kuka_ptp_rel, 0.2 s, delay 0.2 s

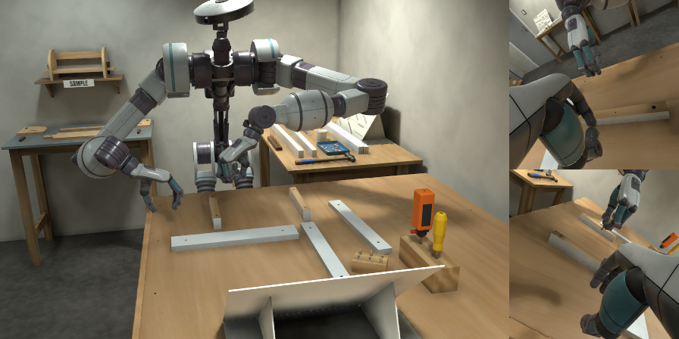R joints 45 47 -14 107 93 -88 -60, 590 -268 874, 0 14 -99, 1 99 14, 50, tips 22 22 153, 30 93 155, 6 93 154. L joints 102 44 -91 126 63 -52 21, 551 -25 917, 1 1 -100, -42 91 0, 0, tips 24 -46 133, 27 -68 135, 9 -56 78. Torso joints 453. Base. Camera 2153 -198 1496, -94 15 -31, 16 99 -3

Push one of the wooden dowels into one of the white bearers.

R: PTP_REL {A1 0.07, A2 0.02, A3 0.03, A4 0.06, A5 0.03, A6 -0.03, A7 0.06}
R: GRIP(50.0)
L: PTP_REL {A1 -0.08, A2 -3.07, A3 -1.08, A4 1.67, A5 -0.06, A6 -0.17, A7 -1.13}
